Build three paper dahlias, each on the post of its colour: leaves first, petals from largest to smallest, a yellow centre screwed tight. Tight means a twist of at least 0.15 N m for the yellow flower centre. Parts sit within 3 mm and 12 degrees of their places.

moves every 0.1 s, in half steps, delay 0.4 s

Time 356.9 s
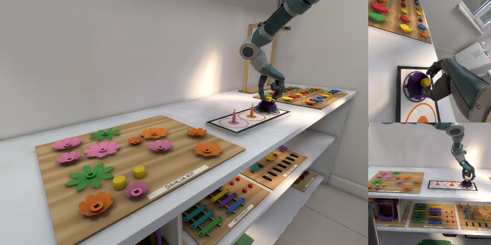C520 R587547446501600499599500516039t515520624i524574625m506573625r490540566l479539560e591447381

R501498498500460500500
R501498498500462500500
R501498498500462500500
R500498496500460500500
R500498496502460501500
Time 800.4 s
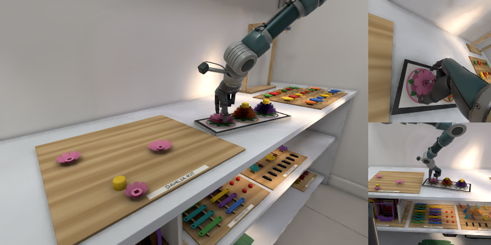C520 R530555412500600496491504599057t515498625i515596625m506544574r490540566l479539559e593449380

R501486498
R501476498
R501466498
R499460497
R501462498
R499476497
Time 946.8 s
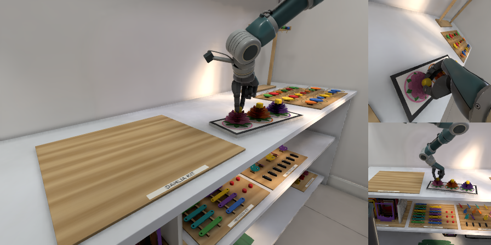C520 R544547409500600500546500589020t515527624i524562625m506563625r490542558l478541553e598447378

R499498497500538500500l501499500
R499500497500536500500t501506499i500497499
R499500497500536500500t501504499
R499498497500536500500t502505499e486520502
R499498497500536500500t502506499l500501500
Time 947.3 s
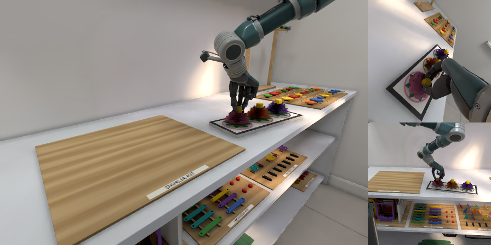C520 R544547408500600500576500565020t515528624i523562626m506563626r490543557l478541552e595457377

R501498498500538500500
R501498498500538500500t501505499i499498499
R501498498500536500500
R501500498500536500500r500500501
R501498498500538500500l500499501
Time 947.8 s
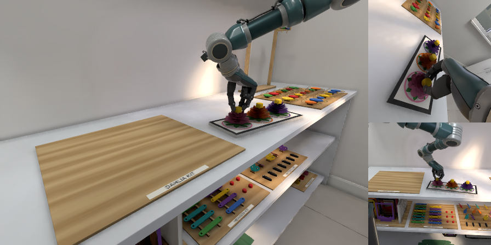C520 R544547408500600500593500535020t515528624i524562625m506563626r490543557l478541552e591464377

R501498498500538500500
R501500498500536500500
R500500496500536500500
R500498496500538500500
R501498498500536500500
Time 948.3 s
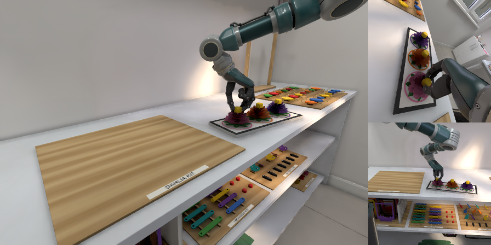C520 R544547409500600500600500505020t515528624i524562625m506563626r490543558l478541553e588468376

R501498498500526500500
R501500498501516498500
hold
R502498496502502501500
hold
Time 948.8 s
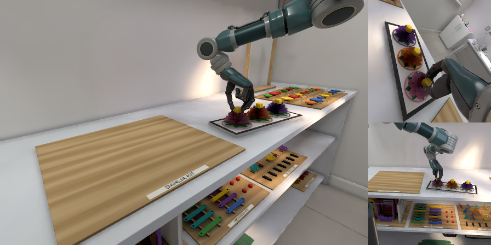C520 R544547409500600499596500471020t515528624i523562625m506563626r490543558l478541553e585473375

R501498498500500500500
hold
hold
Rt501504499i500499500m500498499
Rt500501500m500499500
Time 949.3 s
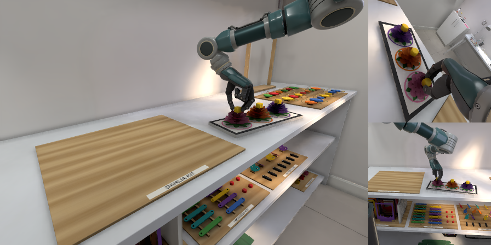C520 R544547409500600500595500467020t515527624i523562625m506563626r490543558l478541553e585474375

Rt500499500i500501500m500501500
Rt500499500i500501500m500501500
Rt500498500i500502500m500502500
Rt500497500i500503500m500503500
Rt500494500i500507500m500507500r500499501l500500501
Rt500496500i500507500m500507500r500500502l500500502
Rt501498500r500501503
Rr500501504
Ri500501500r500497504l500500502
Rr500497504
Rr500498503
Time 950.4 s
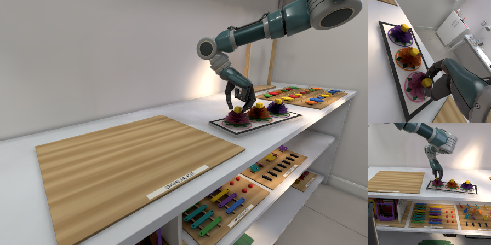C520 R544547409500600500595499467034t514521624i524570625m506571626r490542560l478540555e585474375

R502500496500496500500l501500502
R502498496500488500500
R499498497500476500500
R499496497500466500500l500499501
R499496497500460500500
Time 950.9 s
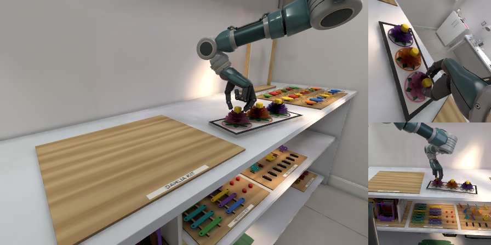C520 R544547409501600500595499467036t515521624i524571625m506572626r490540565l478540557e585474375

R501496498502460501500
R501498498502460501500l501499501
R502498496500460500500
R500498496500462500500
R499498497500462500500
